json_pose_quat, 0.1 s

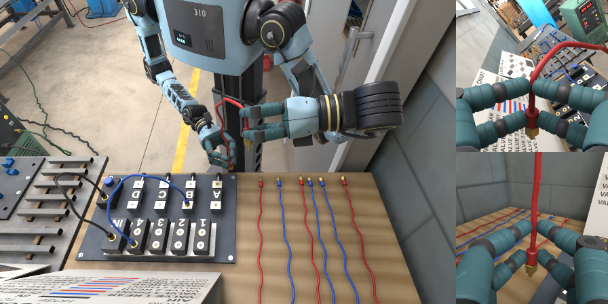R 289 207 999, 46 89 -3, 89 -46 0, 2, tips 18 -7 132, 19 12 132, -19 11 131, -19 -12 131. L 389 305 1269, 45 -87 -19, -75 -25 -61, 1, tips 19 8 107, 19 -9 109, -19 -11 108, -19 12 108. Base. Camera 670 483 1591, -52 -38 -77, -53 84 -6
{"right": {"position": [0.289, 0.207, 0.999], "rotation": [0.363, -0.612, -0.374, -0.595], "gripper": 0.002, "thumb": [0.018, -0.007, 0.132], "index": [0.019, 0.012, 0.132], "middle": [-0.019, 0.011, 0.131], "ring": [-0.019, -0.012, 0.131]}, "left": {"position": [0.389, 0.305, 1.269], "rotation": [0.137, 0.490, -0.596, 0.621], "gripper": 0.001, "thumb": [0.019, 0.008, 0.107], "index": [0.019, -0.009, 0.109], "middle": [-0.019, -0.011, 0.108], "ring": [-0.019, 0.012, 0.108]}, "base": [0.000, 0.000, 0.000]}

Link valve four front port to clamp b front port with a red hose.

{"right": {"position": [0.296, 0.186, 0.993], "rotation": [0.349, -0.616, -0.361, -0.606], "gripper": 0.000, "thumb": [0.018, 0.009, 0.124], "index": [0.019, -0.011, 0.121], "middle": [-0.019, -0.010, 0.121], "ring": [-0.019, 0.008, 0.121]}, "left": {"position": [0.443, 0.293, 1.216], "rotation": [0.172, 0.512, -0.555, 0.633], "gripper": 0.000, "thumb": [0.019, 0.001, 0.103], "index": [0.019, 0.003, 0.099], "middle": [-0.019, -0.001, 0.100], "ring": [-0.019, 0.001, 0.100]}}
